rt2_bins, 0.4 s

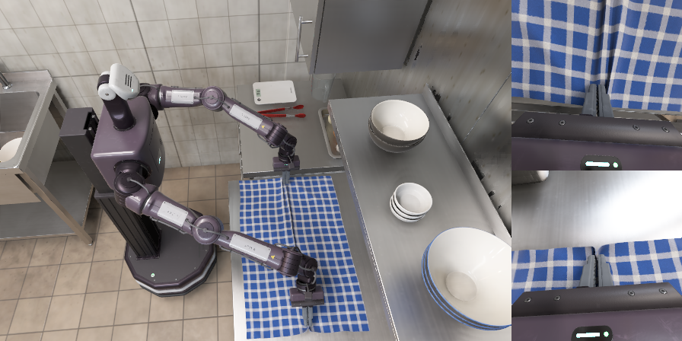R 646 -628 867, 0 -70 -72, -100 0 -1, 4. L 646 -34 866, 0 -28 -96, -100 0 0, 2. Camera 463 -913 2172, 3 59 -81, 100 -8 -2

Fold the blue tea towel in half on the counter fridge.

0 128 129 129 128 129 128 255 128 128 128 128 128 128 255
